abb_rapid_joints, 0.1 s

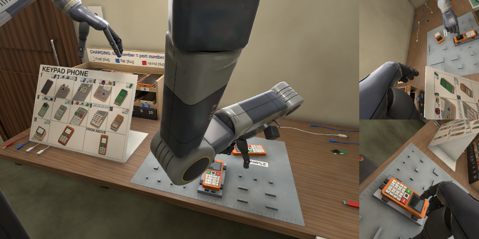R joints -24 16 62 85 14 -113 -123, 357 -249 878, 0 -5 -100, -1 100 -5, 59, tips 16 -3 125, 15 97 126, 6 43 74, -10 40 66, -22 40 58. L joints 62 61 -63 107 86 -90 -29, 429 196 1153, 0 0 -100, -42 91 0, 96, tips 15 12 123, 21 -106 124, 4 -106 125, -13 -107 122, -28 -104 102. Torso joints 730. Base. Camera -141 -245 1294, 83 25 -49, 29 -96 1
T_ROB_R: MoveAbsJ [-23.6,16.0,62.4,84.7,14.3,-112.8,-122.5], vmax, fine, tool0;
T_ROB_R: g_MoveTo 58.5;
T_ROB_R: Set_thumb [15.7,-3.4,124.5];
T_ROB_R: Set_index [14.9,97.0,125.5];
T_ROB_R: Set_middle [6.1,43.2,73.8];
T_ROB_R: Set_ring [-10.2,40.2,65.6];
T_ROB_R: Set_little [-21.6,39.7,57.7];
T_ROB_L: MoveAbsJ [62.3,60.6,-62.5,106.7,85.7,-89.9,-29.2], vmax, fine, tool0;
T_ROB_L: g_MoveTo 96.0;
T_ROB_L: Set_thumb [15.0,12.0,123.1];
T_ROB_L: Set_index [21.1,-105.7,124.2];
T_ROB_L: Set_middle [4.0,-106.2,125.3];
T_ROB_L: Set_ring [-12.5,-106.9,121.6];
T_ROB_L: Set_little [-28.2,-104.4,102.2];
Set_torso [730.3];
Set_base [0.0,0.0,0.0];

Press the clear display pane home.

T_ROB_R: MoveAbsJ [-20.9,16.9,61.7,84.0,12.8,-113.5,-124.5], vmax, fine, tool0;
T_ROB_R: g_MoveTo 60.7;
T_ROB_R: Set_thumb [14.7,-5.4,124.5];
T_ROB_R: Set_index [15.7,99.1,125.3];
T_ROB_R: Set_middle [6.2,43.2,73.5];
T_ROB_R: Set_ring [-10.3,40.0,65.5];
T_ROB_R: Set_little [-21.1,39.9,59.1];
T_ROB_L: MoveAbsJ [62.4,60.6,-62.5,106.8,85.7,-89.9,-29.2], vmax, fine, tool0;
Set_base [-0.2,-0.1,0.0];
